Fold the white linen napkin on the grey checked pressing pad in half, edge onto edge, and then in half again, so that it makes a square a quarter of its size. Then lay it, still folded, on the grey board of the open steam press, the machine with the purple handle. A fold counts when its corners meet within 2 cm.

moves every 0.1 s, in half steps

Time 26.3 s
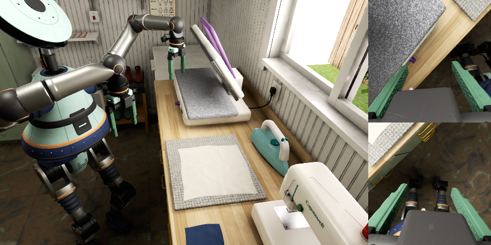C535 R449631422500600500441500420080e389584386 L493625523501600500441500420080e440577570

hold
hold
L500502504
L501506508496498500500
L501510512494498501500
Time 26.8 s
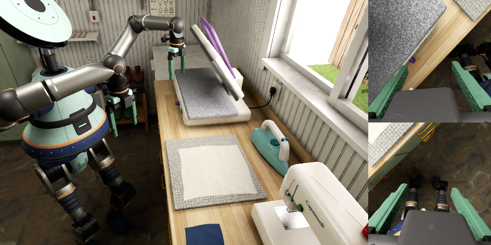C535 R449631422500600500441500420080e389584386 L493626524501600498441499419080e440578571

L502516514492496501500
L500522516490496501500
L500526516488498503500
L501532512488498503500
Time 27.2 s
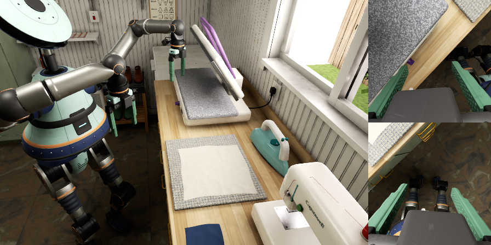C535 R449631422500600500441500420080e389584386 L494631528499600490443491418080e439584576

L501538508486500503500e505552528
L500542500484502504500e509564529
L499546492484504504500e515566523
L500548480484506504500e518566516
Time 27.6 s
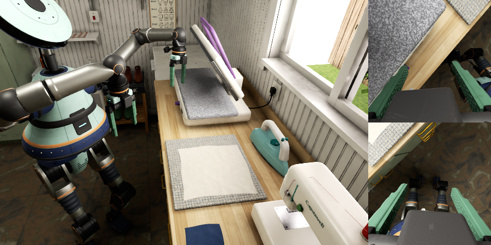C535 R449631422500600500441500420080e389584386 L494641527496598479442480421080e441597582

L498550466484510504500e523566510
L499548454484514504500e530564501
L498542444486518502500e534562494
L495536432486522500500e544562483
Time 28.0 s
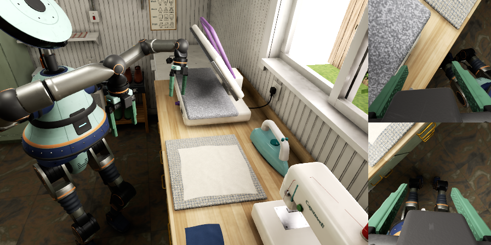C535 R449631422500600500441500420080e389584386 L493650516492594468434471431080e447611583

L494530424488524499500e548550475
L491524418492526497500e549542469
L489516417493528493500e548534463
Re500500500 L489508417495530490500e550522458
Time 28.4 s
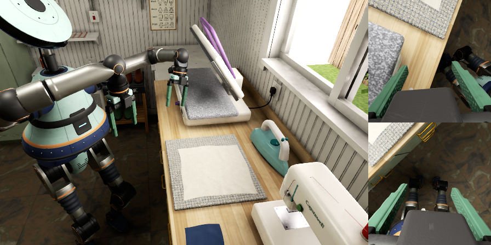C535 R449631422500600500441500420080e389584386 L491655499488593465421469448080e457620576

L487502419499530488500e549510454
Re500502500 L485496417500532484500e549500448
L484492425502528484500e545492451
Re500498502 L483490439504524483500e533484456
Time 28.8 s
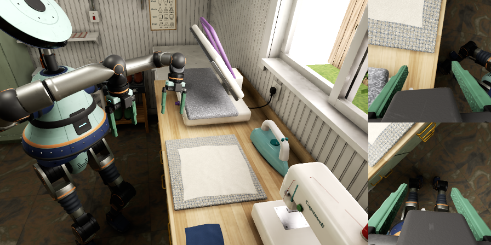C535 R449631422500600500441500420080e389584386 L488654482490594468408479466080e467621565

L486490447504524483500e528476459
L489488453504522483500e524480463
L490490461504518485500e520478464
L491490469504516485500e515476470
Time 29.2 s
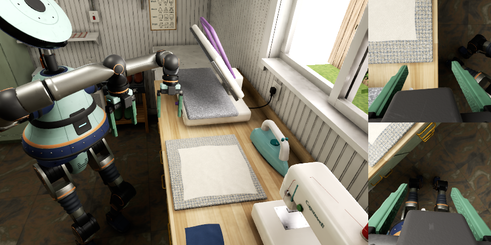C535 R449631422500600500441500420080e389584386 L485652473497596473402492479080e473616557

L493490477504512485500e510474477
L496492482505510489500
L497494488503506494500
L499498492502504496500
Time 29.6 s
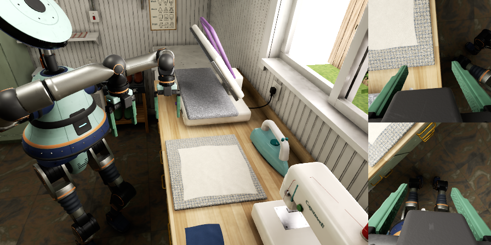C535 R449631422500600500441500420080e389584386 L484650470503597476401499486080e475612552

hold
hold
R535510484491504489493 L509502487500500500493
R569520466482508478486 L517504474500500500486
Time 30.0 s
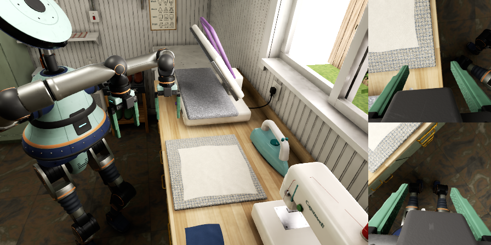C535 R454633420505600496439500421073e390584387 L485650467503597476401500486072e475612551

R582528461477508474500 L521508470
R579532463477508476491 L521510470500500500492e509492475
R573536466479508476500 L519514472
R573542466481508476493 L519518472500500500493
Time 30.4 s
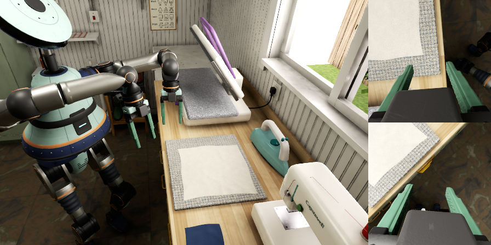C535 R470640411521595479434498425055e394586391 L490653461503597476401500487055e478611545

R569548468482506478500 L517522474
R565552469482506480493 L516526476500500498493
R561556471484506480500 L516528478498500498500
R559558471486506479493 L516530478498500500493
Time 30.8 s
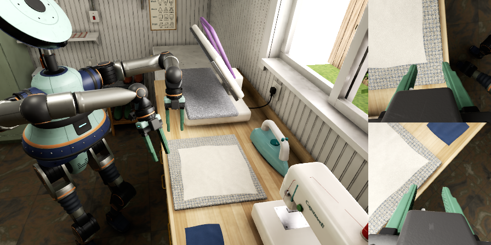C535 R484652405533588466430498429041e400592394 L493659456503597476401500487041e479613540

R558562474486506481500 L516532478
R556564476486506483494 L514536478500500500493
R552566476486504485500 L512540481
R548568477488504485500 L512544483
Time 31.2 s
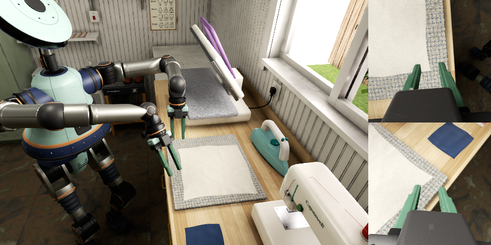C535 R495665399541580455427499432033e405602399 L496667451503597476401500487031e481616536

R544576479491504487500 L510560483
R538578484491504489500 L508572485
R525552491 L505552491
R508518497
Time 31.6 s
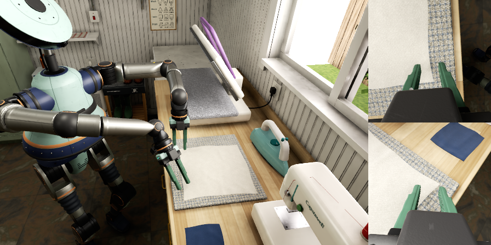C535 R502678396544575450426500433033e410613405 L498678449503597476401499487031e482621533

R500502498
hold
hold
R510520497 L510524499e502502496
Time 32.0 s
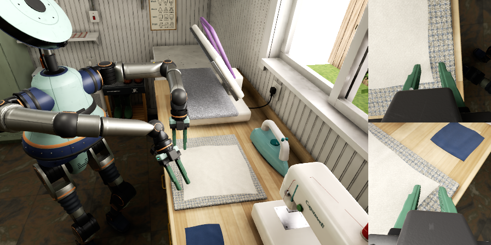C535 R502678396545574450426500433033e410614405 L498678449503597476401500487031e482621533

R519540494 L516546498
R518548496e508550519 L512550497
R508540499 L504542500
R500520500 L500522500
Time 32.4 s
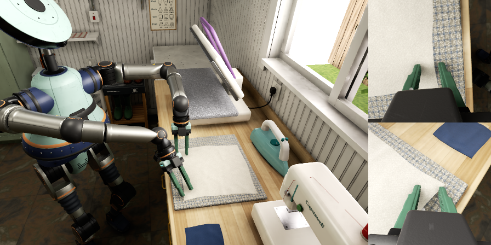C535 R505686395545574450425500433033e412622409 L500686448504597475401501487032e482623532

R500516500500500500495 L500522502502500500496
R502516502 L502520502
R502516504500500502490 L504520502502500504492
R502516504500500504500 L504520502
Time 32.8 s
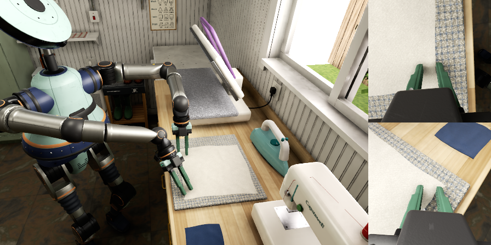C535 R506686396546573450426501433023e412622409 L501686448505597476401502486023e482623532

R502516502500500504493 L504520502500500504492
R504516504502500504500 L506520501500500504500
R502516504503500506495 L502520502501500506496
R504516504 L504520502502500504500
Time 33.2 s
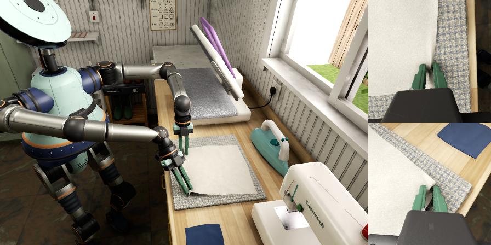C535 R507686396546574450426501433012e412624411 L503686448505597475401501486012e482624532

R502516502500500504494 L502522502502500504494
R502516502500500502494 L502522502502500504494
hold
hold
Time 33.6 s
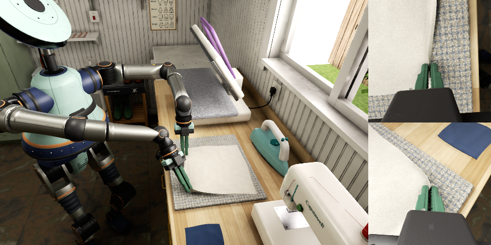C535 R507686397546573450426501433005e412624413 L504686449505597475401501486004e482624532

hold
hold
hold
hold
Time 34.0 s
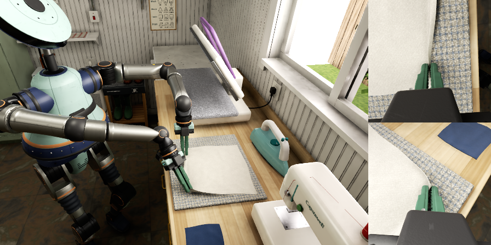C535 R507686397546573450426501433005e412624413 L504686449505597475401501486004e482624532

hold
hold
hold
hold
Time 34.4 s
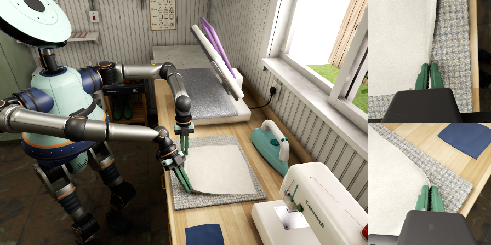C535 R507686397546573450426501433005e412624413 L503686448505597475401501486004e482624532

hold
hold
hold
hold
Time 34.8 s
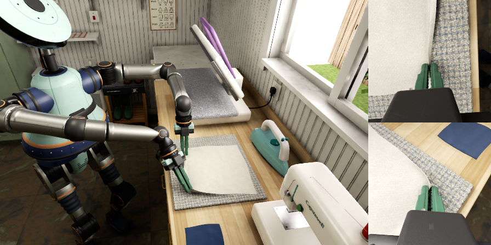C535 R507686397546573450426501433005e412624413 L503686448505597475401501486004e482624532

hold
hold
hold
hold
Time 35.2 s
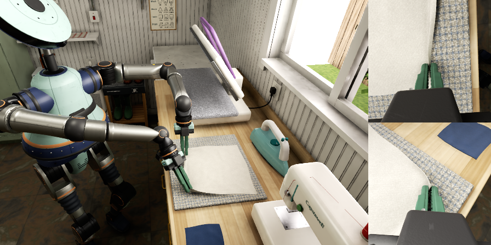C535 R507686397546573450426501433005e412624413 L503686448505597475401501486004e482624532

hold
hold
hold
hold
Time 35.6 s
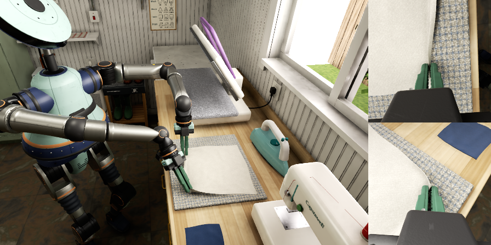C535 R507686397546573450426501433005e412624413 L503686448505597475401501486004e482624532

hold
hold
hold
hold
